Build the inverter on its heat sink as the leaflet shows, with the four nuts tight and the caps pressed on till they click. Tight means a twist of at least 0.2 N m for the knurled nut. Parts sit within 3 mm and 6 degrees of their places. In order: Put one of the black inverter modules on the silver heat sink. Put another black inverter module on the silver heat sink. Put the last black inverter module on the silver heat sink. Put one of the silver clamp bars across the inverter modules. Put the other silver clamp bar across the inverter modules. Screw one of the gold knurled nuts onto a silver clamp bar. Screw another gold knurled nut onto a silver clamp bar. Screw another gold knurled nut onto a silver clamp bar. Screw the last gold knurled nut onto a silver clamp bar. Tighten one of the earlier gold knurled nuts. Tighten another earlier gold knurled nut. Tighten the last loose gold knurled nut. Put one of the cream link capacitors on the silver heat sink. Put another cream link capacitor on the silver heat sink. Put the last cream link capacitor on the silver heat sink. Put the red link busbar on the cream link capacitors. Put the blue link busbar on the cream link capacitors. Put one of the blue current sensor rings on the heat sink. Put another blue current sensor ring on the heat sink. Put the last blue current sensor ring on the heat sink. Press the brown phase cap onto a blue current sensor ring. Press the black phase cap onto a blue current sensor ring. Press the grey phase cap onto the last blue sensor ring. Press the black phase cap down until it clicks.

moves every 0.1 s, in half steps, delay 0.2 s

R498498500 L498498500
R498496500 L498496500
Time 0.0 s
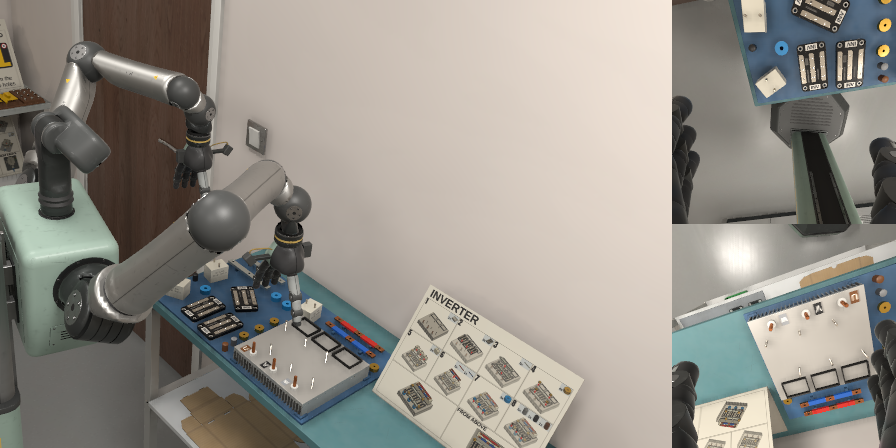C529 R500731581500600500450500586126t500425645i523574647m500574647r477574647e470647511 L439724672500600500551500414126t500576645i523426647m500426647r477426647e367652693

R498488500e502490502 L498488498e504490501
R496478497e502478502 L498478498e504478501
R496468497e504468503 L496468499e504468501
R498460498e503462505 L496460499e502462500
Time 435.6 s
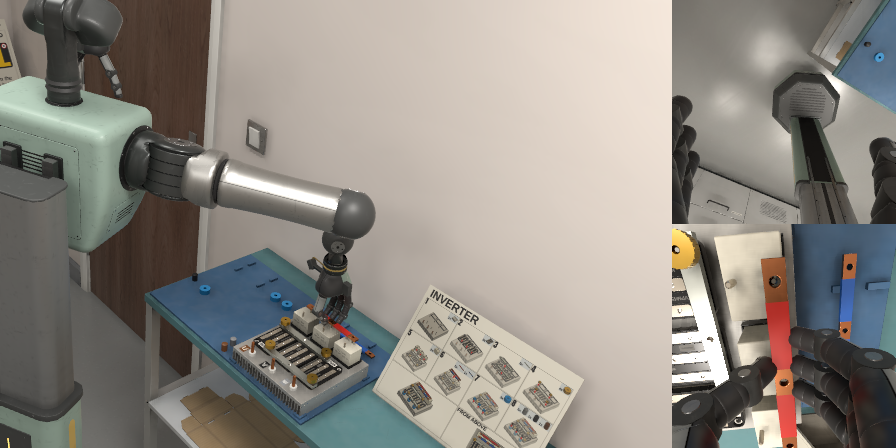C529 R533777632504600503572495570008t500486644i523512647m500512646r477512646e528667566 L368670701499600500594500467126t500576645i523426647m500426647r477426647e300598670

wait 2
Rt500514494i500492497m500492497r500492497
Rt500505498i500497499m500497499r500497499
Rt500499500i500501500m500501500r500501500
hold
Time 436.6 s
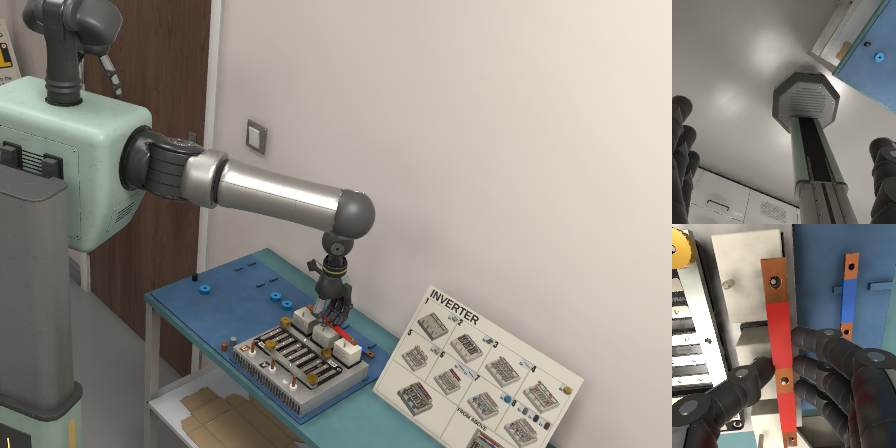C529 R533778632504600503572495570012t500484644i523514647m500514647r477514647e528667566 L368670701499600500594500467126t500576645i523426647m500426647r477426647e300598670

Rt500498500i500501500
Rt500498500
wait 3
R496492499
R498488500
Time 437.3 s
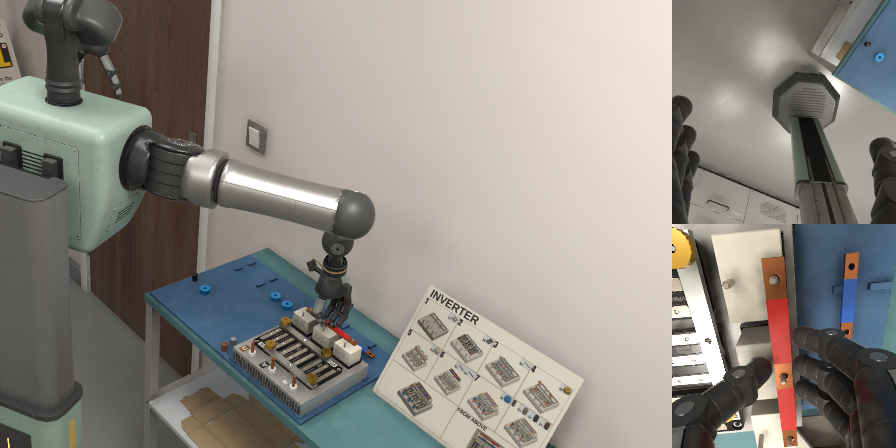C529 R533778632504600503572495570015t500482644i523515647m500515647r477515647e528667566 L368670701499600500594500467126t500576645i523426647m500426647r477426647e300598670

R498484500t500500501i500501500m500502500r500502500
R496484499t500501501
R496490499
R498494500
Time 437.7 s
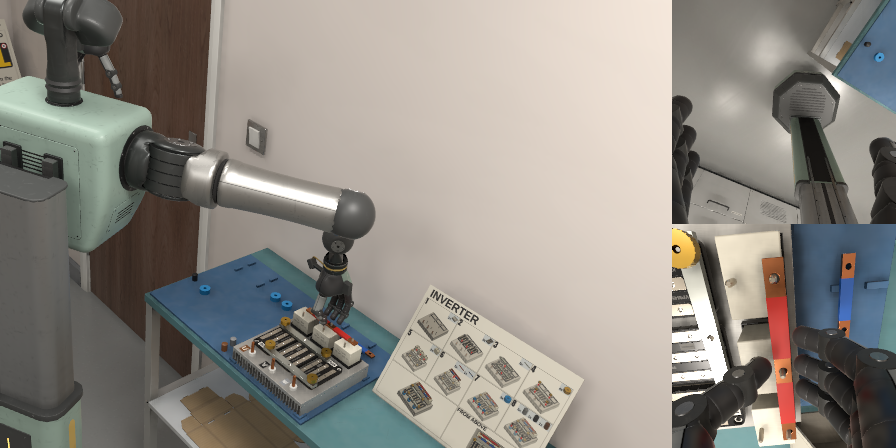C529 R533775632504600503572495569017t500482645i523516647m500516647r477516647e528667565 L368670701499600500594500467126t500576645i523426647m500426647r477426647e300598670

hold
Rt500499500
hold
R498492500
R503486505i500501500m500501500r500501500
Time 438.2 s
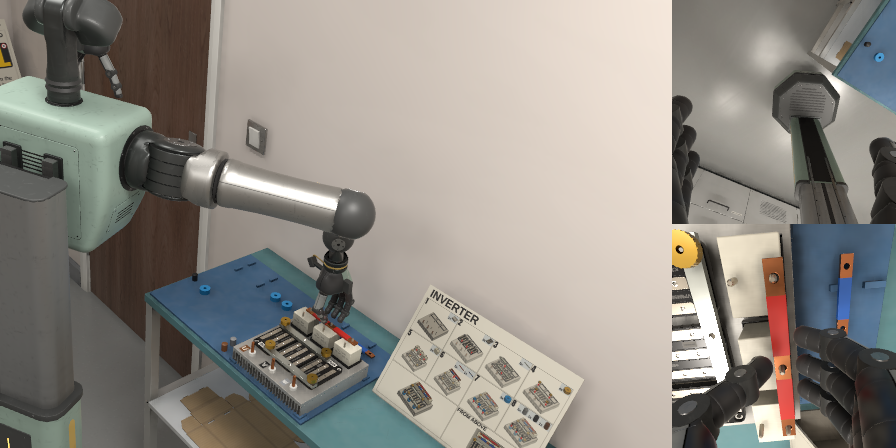C529 R533775632504600503572495569017t500482645i523516647m500517647r477517647e528666565 L368670701499600500594500467126t500576645i523426647m500426647r477426647e300598670

R517482516t500496500i500505500m500504500r500504500
R531484529498498502500
R546496544497498505500e506500560
R555510550497500505500
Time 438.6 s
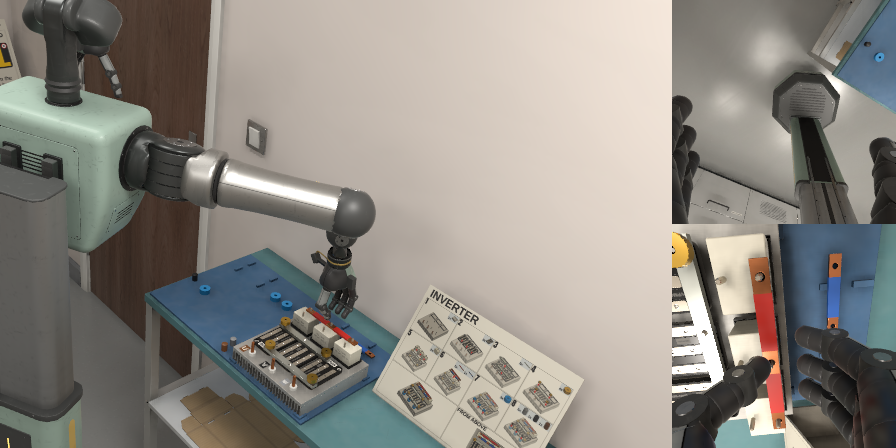C529 R537772635504600502571496570022t500479645i523519647m500519647r477519647e528666568 L368670701499600500594500467126t500576645i523426647m500426647r477426647e300598670

R550524545
R533540529498500502500
R518548514
R505554503
